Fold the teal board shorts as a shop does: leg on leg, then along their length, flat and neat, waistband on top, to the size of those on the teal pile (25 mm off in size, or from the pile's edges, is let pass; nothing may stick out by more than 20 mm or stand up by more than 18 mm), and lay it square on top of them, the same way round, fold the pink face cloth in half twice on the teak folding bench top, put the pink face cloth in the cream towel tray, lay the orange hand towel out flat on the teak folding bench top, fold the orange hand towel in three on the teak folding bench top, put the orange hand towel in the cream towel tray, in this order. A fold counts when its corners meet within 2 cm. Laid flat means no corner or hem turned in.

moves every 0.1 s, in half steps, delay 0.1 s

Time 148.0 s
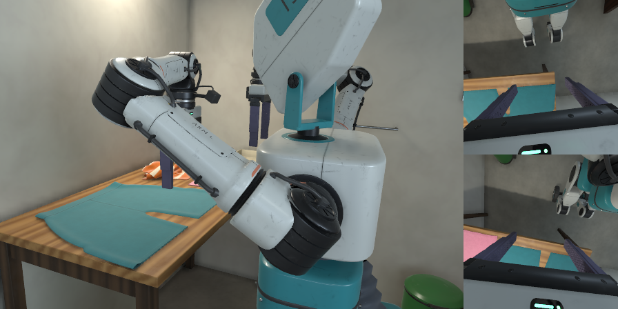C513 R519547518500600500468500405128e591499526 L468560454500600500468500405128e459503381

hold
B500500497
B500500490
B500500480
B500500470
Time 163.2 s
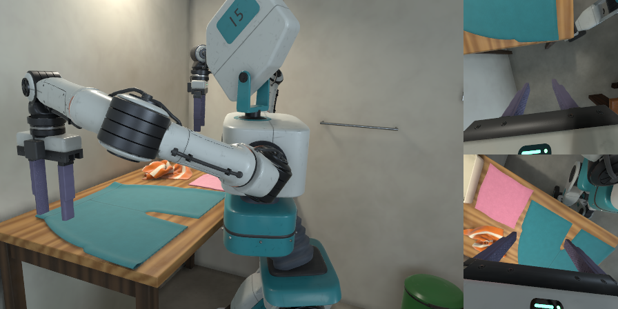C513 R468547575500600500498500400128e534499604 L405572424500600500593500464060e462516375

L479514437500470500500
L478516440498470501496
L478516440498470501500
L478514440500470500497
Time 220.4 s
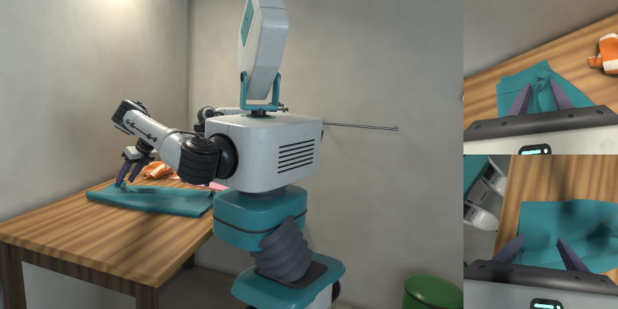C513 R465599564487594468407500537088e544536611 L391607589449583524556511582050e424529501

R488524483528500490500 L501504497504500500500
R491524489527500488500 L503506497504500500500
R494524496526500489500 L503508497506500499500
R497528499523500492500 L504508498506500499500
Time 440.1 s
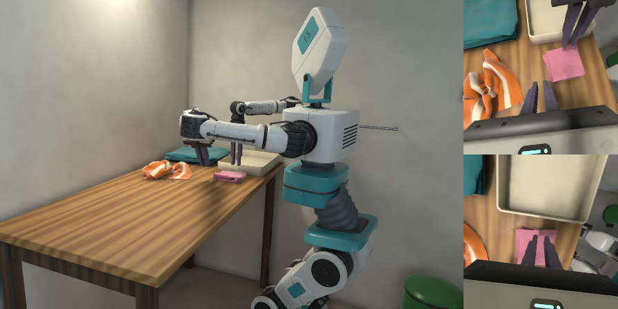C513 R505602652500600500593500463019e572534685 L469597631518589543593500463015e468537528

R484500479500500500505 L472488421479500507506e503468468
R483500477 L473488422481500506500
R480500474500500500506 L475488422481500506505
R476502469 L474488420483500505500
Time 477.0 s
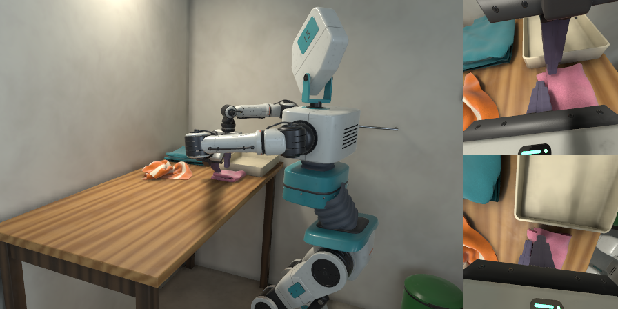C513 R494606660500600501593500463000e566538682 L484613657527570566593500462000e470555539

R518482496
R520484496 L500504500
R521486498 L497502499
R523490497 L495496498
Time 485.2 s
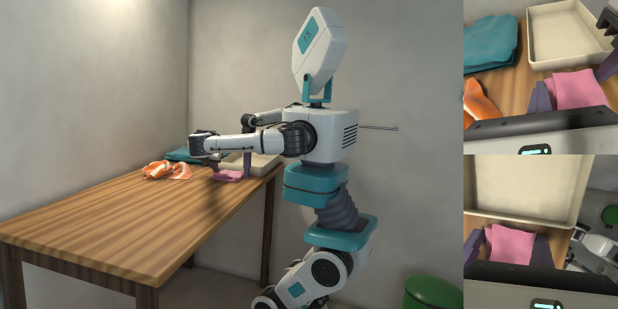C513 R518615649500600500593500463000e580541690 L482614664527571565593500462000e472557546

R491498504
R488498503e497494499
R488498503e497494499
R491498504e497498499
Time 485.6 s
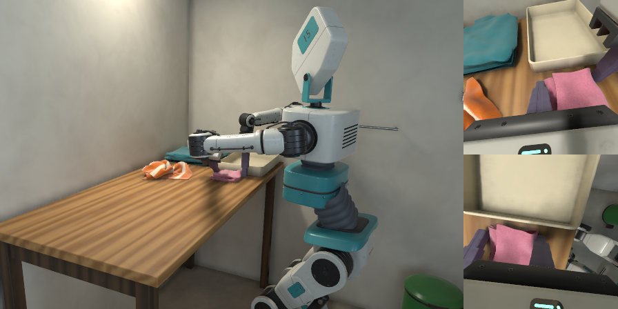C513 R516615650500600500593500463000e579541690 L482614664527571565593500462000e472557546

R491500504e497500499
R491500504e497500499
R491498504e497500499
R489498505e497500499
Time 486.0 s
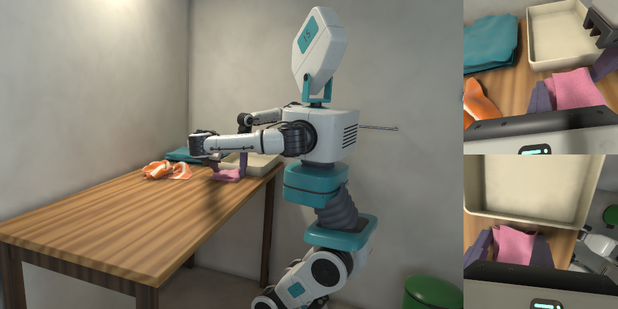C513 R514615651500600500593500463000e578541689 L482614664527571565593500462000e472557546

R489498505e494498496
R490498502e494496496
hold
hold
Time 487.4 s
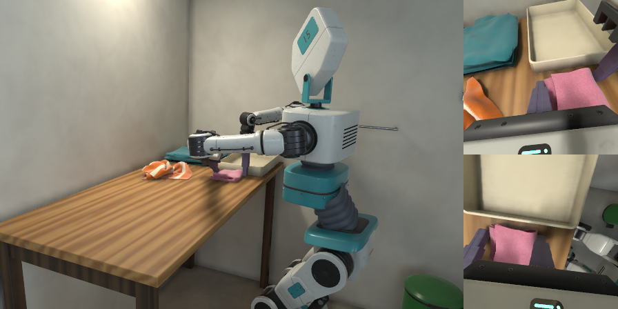C513 R516614650500600500593500463000e580540690 L482614664527571565593500462000e472557546

R513472501 L488486498
R510466502 L487482495500498500500
R506464504500498500500 L486480493497496499510
R501468508500496500500 L486478489491494495508
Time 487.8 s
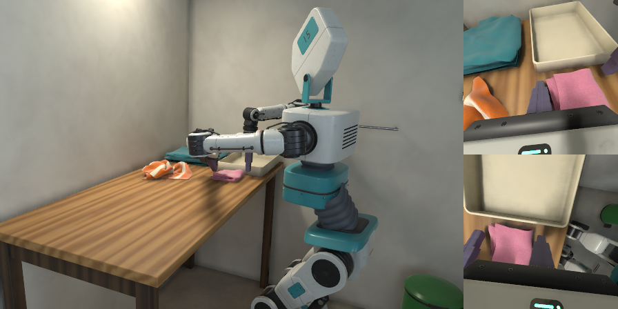C513 R520608650499600500593500463000e583537691 L480612664526571565593500463000e472556545

R497472514500492500500 L489478485486490493511
R495476518499490498500 L490478482483490492500e500466504
R491478519499492498500 L490476478483490492510e499466503
R487480521500492500500 L490476476484490494500e497466499
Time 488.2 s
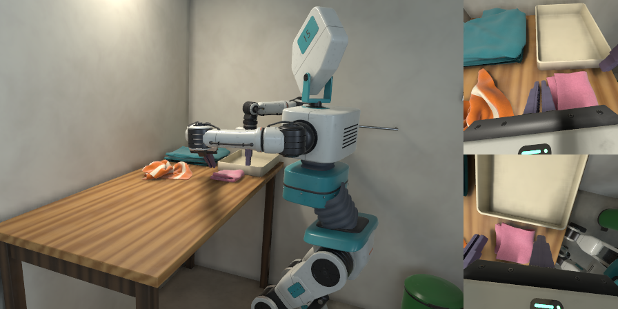C513 R519602652500600499595500468000e584535691 L477607660526575560595492469006e471550545

R485484522500492500500 L491476474486490493503
R484486522500492500500 L491474475488490492500
R485488520503494501500 L493480479489492494500
R489494516503496501500 L494488487492496497500
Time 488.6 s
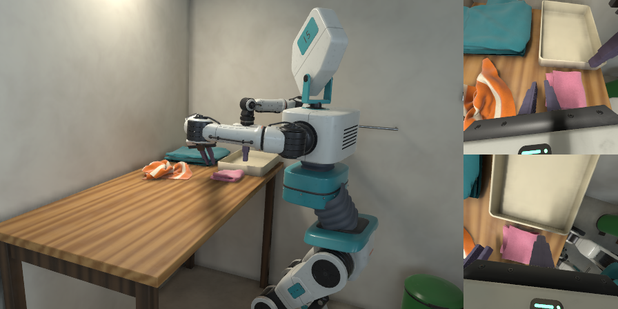C513 R516598658500600499597500474000e583534691 L475600654526580554596483479019e471544544

R493496509500498500500 L497492493495498498500
hold
L501498497
hold
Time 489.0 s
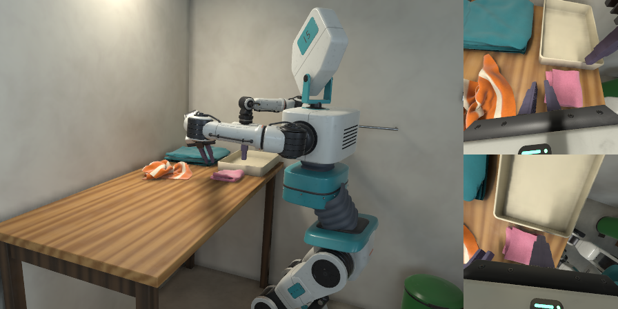C513 R515597659500600499597500476000e583534691 L474599653526582551596481481019e471542544

hold
L500500500497498499500
R499500503 L501500497497494499503
L504500494495490498500
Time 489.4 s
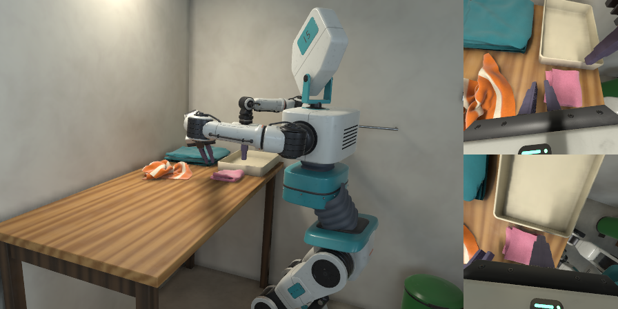C513 R515597659500600499597500476000e583534691 L474599652526582551597481483019e471542544

R500498504500502500510 L506500489489488496504
R501498506500502500507 L507502486485484496500
R501496508500502500509 L509502485482480495500
R500496509 L511500484482478493500
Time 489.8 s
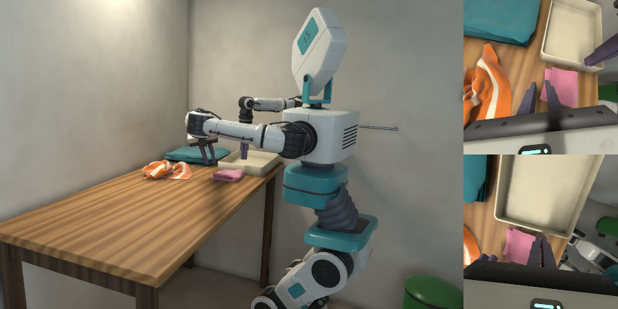C513 R515596661500600499597500475010e583534691 L476599650522586546597477495023e471539544

R500498511500502500500 L508500483480476494503
R500498511500502500503 L509502485481476495500
R501496513500502500509 L509502485482476495500
R499496513 L509500485482478493500
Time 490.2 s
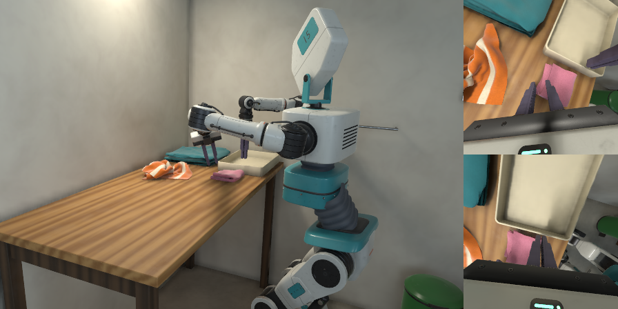C513 R515596663500600499596500473004e584533691 L478599646519591537595473517026e472534546

R499498513503502501511 L507500486480478494503
R500498515503504501500 L508502488480476494500
R500498515500504500503 L508502488482476493500
R500498515 L509500490482478495500
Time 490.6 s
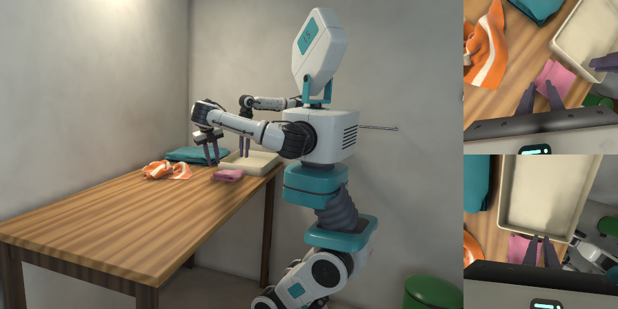C513 R515595666499600500596501471018e585533692 L479599643518595527588472538029e475531550

R500498515500502500503 L507500491482478495503
R501496517 L508500492481476495500
R501496517500502500506 L506502493481476495500
R499498518500504500500 L505502496484476498500
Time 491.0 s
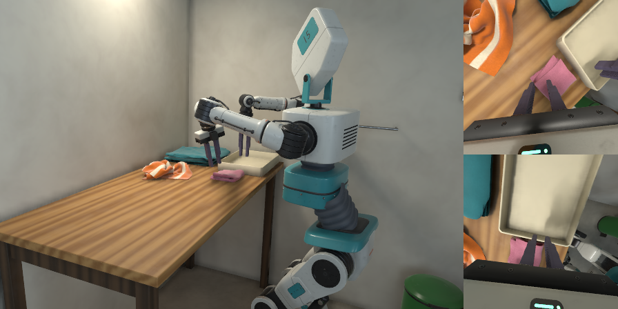C513 R515594670500600500595500470027e586533692 L481599641518597516579476557032e477529555

R499498518500504500506 L503502497485474500500
R500498520 L502504495486474502500
R501498523500504500506 L504506494486474502500
R500498524 L504508494486472502500
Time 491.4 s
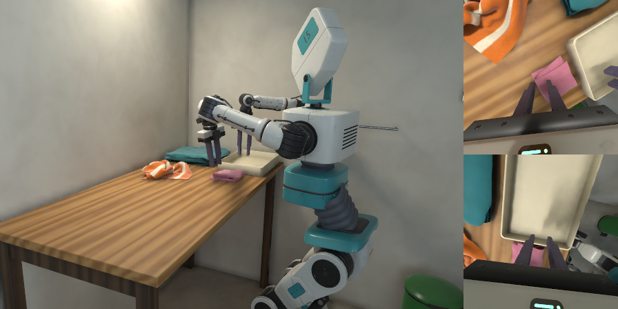C513 R515594674500600500595500468033e587533692 L482600641516598509567482572032e480528560

R500498524500504500506 L503508497486474502500
R500498526 L503508497486474502500
R500498526502504499504 L503508497486474502500
R501498522 L501508497488480503500
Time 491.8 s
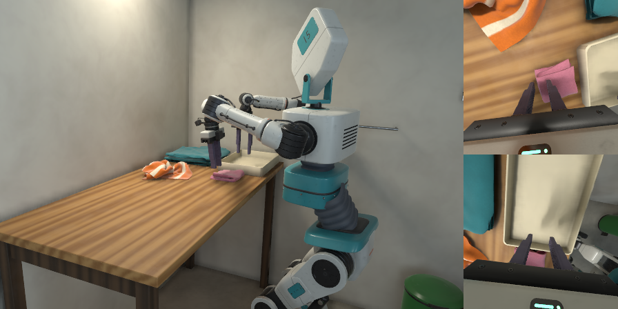C513 R515593680500600500593500464049e588534693 L483602639514599500548493587032e484527565

R499498518500502500500 L499506498492484501500
R499498513 L502504499494488501500
R500500509 L502504499496492500500
L500502500
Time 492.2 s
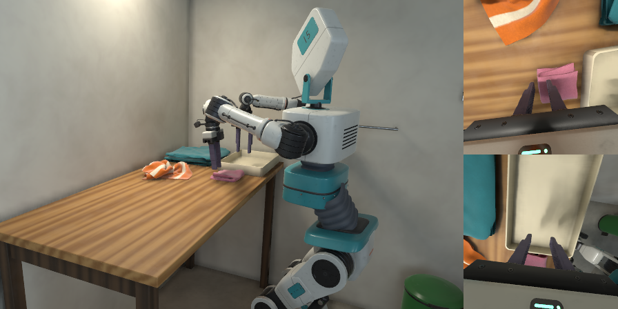C513 R515593683500600500593500463049e589534693 L483603639513599495538499592032e486528568

hold
hold
L499500498503500501500
L498500496506500499500
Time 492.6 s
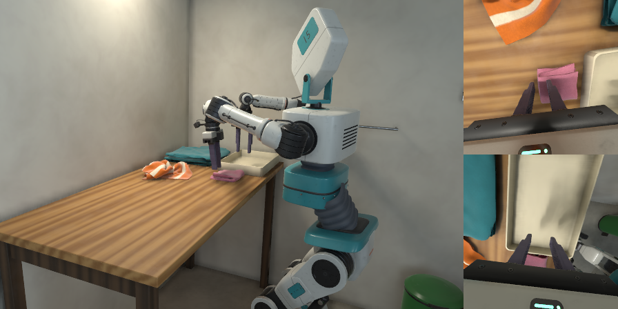C513 R515593684500600500593500463049e589534693 L483603639513599495537500593032e486528569

L497500493514500496500
L493502490517500495500
L493502490523500492500
L497502493526500491497e461498432
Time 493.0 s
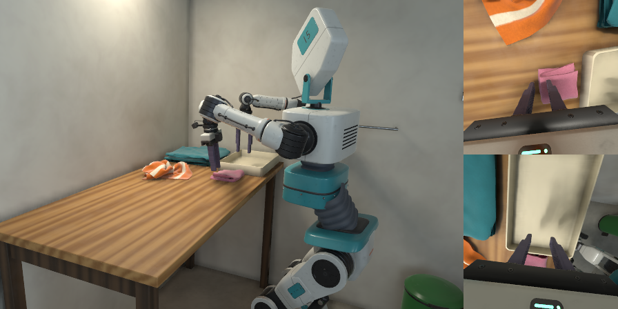C513 R515593684500600500593500463049e589534693 L482604637516599506537488592032e481527561

L498504495528500490500
L498506496530500489500
L500508500530500489500
L502506504527498492500
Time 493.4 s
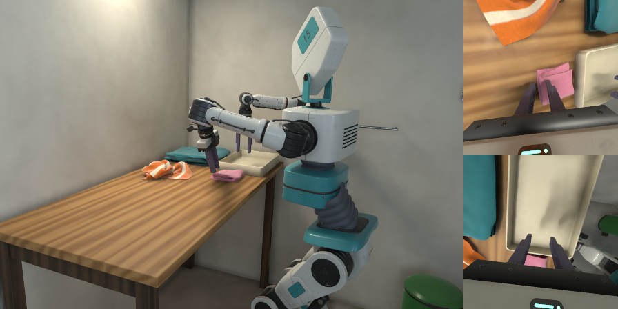C513 R515593684500600500593500463049e589533693 L481605636523593528535465587029e473529545

L503512507522498495500
L502518510517500495500
L502520510513500494500
L504518509511500495500
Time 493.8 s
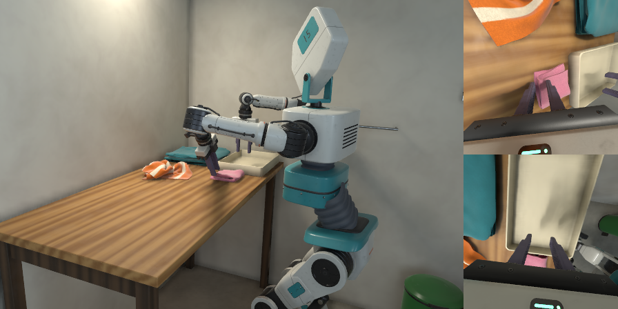C513 R515593684500600500593500463049e589533693 L482607638526587541533452581029e469534536

L505514507508500499500
L502508505
L502504504502500499500
hold
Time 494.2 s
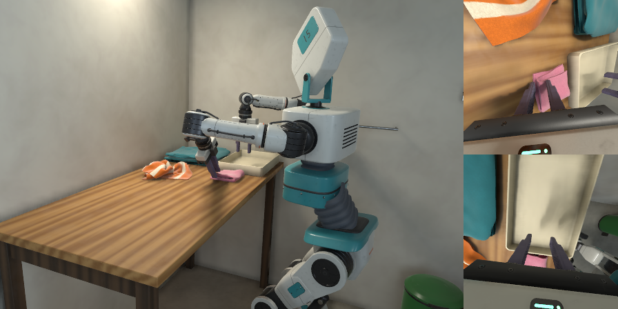C513 R515593684500600500593500463049e589533693 L482610639528584546532446578029e469538535

hold
hold
L500500500500500500491
hold
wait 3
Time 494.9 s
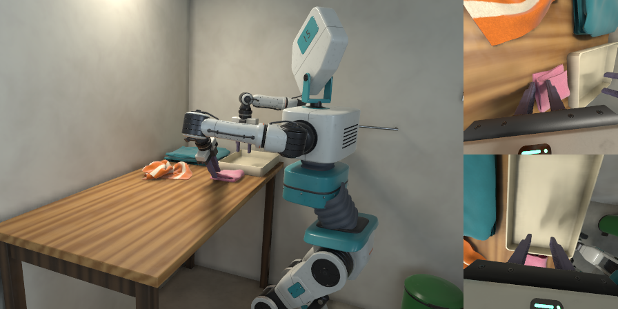C513 R515593684500600500593500463049e589533693 L483610640528584547532446578022e469538535

hold
L500500500500500500493
hold
hold
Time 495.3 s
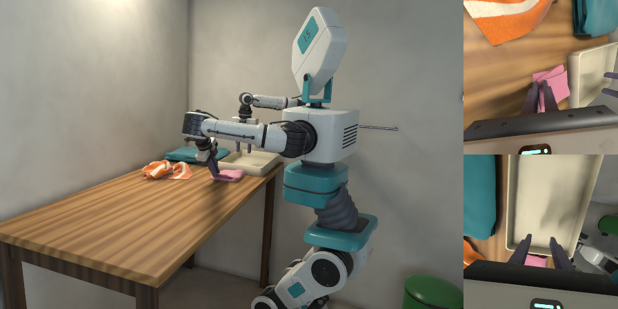C513 R515593684500600500593500463049e589533693 L483611640528584547532446578013e469538535

hold
L500500500500500500493
hold
hold
hold
hold
L500500500500500500509
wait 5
L499500498500502500500
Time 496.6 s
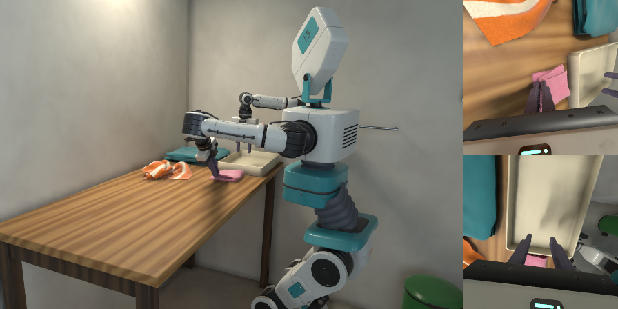C513 R515593684500600500593500463049e589533693 L483611640528584547532446578006e468538535

L497500497498504501500
L494498496496508502500
L495498493495514502500
L494498492493518503500
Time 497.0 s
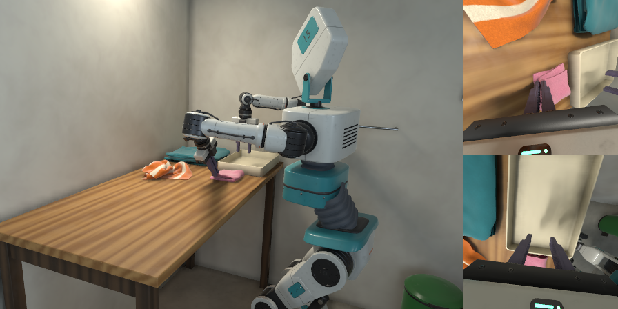C513 R515593684500600500593500463049e589533693 L482610639529585545535447577006e469538535

L492498491493522503500
L492498491493524503500
L492500491492524506500
L492500492492524508500
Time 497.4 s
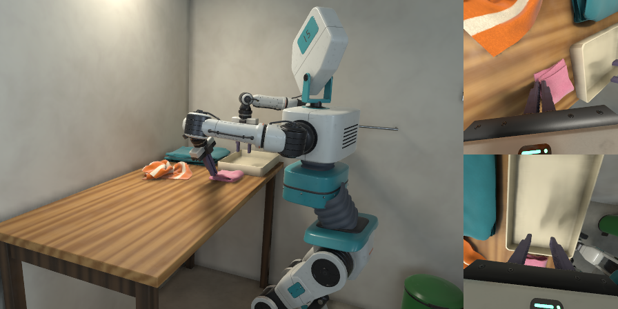C513 R515593684500600500593500463049e589533693 L480610637534588533550453572006e470539540

L492498492494524507500
L492500492497524508500
L492500492497524508500
L491500493495524509500
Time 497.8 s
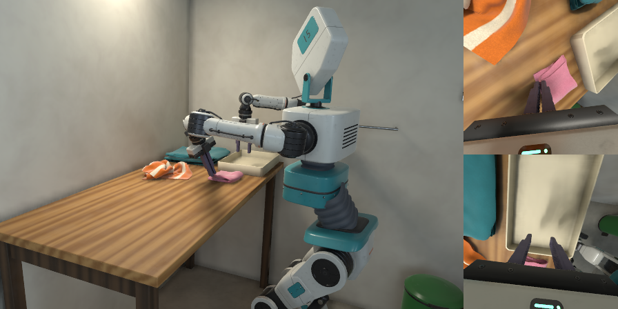C513 R515593684500600500593500463049e589533693 L478610635534591524566459563006e471539546

L491500495494524507500
L493502494496524506500
L493502494497524508500
L493500494495524509500
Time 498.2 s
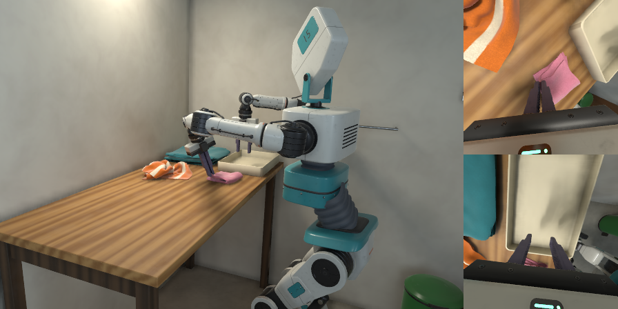C513 R515593684500600500593500463049e589533693 L477610634533593514579464551006e474539551

L493500494495524509500
L493500494497524508500
L493500494496524506500
L495500493494526507500
